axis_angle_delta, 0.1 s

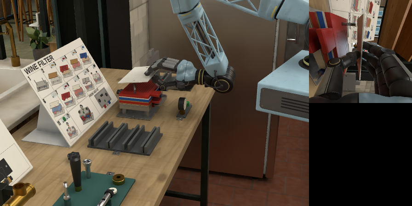R 712 -46 149, 95 31 0, 0 0 100, 0, tips 0 -12 175, 30 8 178, 0 8 178, -30 9 178. Camera -209 1205 684, 54 -74 -39, -81 -58 -2

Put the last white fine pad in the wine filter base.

position: -0.1 -0.1 -0.9; rotation: 0.39 0.31 -0.87 0.5; thumb: 0.0 2.8 -1.7; index: 0.0 -1.6 -0.8; middle: 0.0 -1.9 -0.9; ring: 0.0 -1.6 -0.7
